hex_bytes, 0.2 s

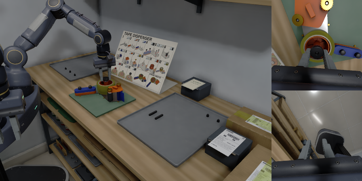R -328 376 447, 0 100 0, -94 0 -34, 30. L -165 512 1095, 0 100 1, -92 1 -38, 33. Base. Camera 607, 0 47 88, 100 0 0

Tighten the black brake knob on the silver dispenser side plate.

800800800800800800BA98077FF7FD806810B78C13800800800
